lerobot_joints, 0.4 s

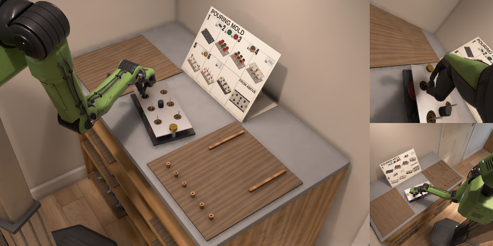R joints 8 -4 82 -46 -14, 553 -122 76, 13 -7 -99, 97 19 11, 0, tips 17 37 106, 19 52 108, 7 44 70, -10 41 63. Torso joints 936. Base. Camera -511 -821 1120, 65 32 -69, 45 -89 1
{"j1.pos": 7.8, "j2.pos": -3.9, "j3.pos": 82.3, "j4.pos": -46.3, "j5.pos": -13.7, "grip.pos": 0, "thumb_x.pos": 17.4, "thumb_y.pos": 36.6, "thumb_z.pos": 106.2, "index_x.pos": 19.1, "index_y.pos": 51.7, "index_z.pos": 108.0, "middle_x.pos": 6.6, "middle_y.pos": 43.7, "middle_z.pos": 70.4, "ring_x.pos": -9.9, "ring_y.pos": 40.6, "ring_z.pos": 62.7, "t1.pos": 936.5, "forward.pos": 0.0, "left.pos": 0.0, "turn_left.pos": 0.0}

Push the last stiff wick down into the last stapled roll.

{"j1.pos": 8.0, "j2.pos": -3.8, "j3.pos": 79.2, "j4.pos": -43.5, "j5.pos": -13.6, "grip.pos": 0, "thumb_x.pos": 17.6, "thumb_y.pos": 37.9, "thumb_z.pos": 105.5, "index_x.pos": 19.3, "index_y.pos": 50.3, "index_z.pos": 107.3, "middle_x.pos": 6.5, "middle_y.pos": 43.6, "middle_z.pos": 70.2, "ring_x.pos": -9.9, "ring_y.pos": 40.6, "ring_z.pos": 63.5, "t1.pos": 936.5, "forward.pos": 0.0, "left.pos": 0.0, "turn_left.pos": 0.0}
